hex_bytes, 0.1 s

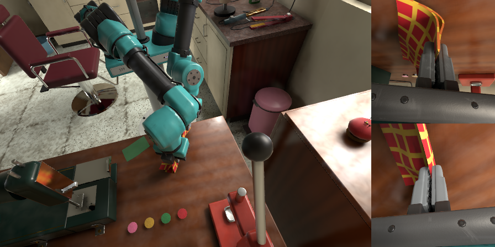R -89 542 296, 3 99 12, 96 1 -29, 3. L -53 537 421, -11 92 -38, 96 0 -28, 3. Camera 599, -8 78 62, 99 11 0

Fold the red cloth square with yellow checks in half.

7F58688847F77EB800F3C83885887C8167E67F6F46
